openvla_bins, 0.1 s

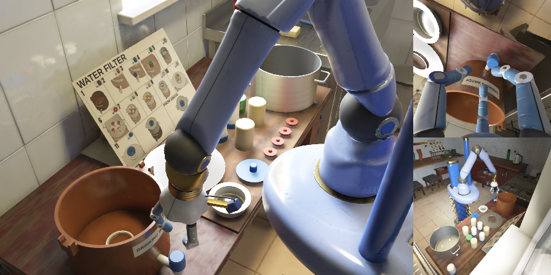R -49 183 807, -8 64 76, -62 57 -55, 41, tips 0 -29 147, 23 15 146, -22 16 146. Base. Camera 805, -1 -79 -62

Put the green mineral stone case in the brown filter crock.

132 115 137 124 133 133 75 128 128 128 128 128 128 128 128 128 128 128 128
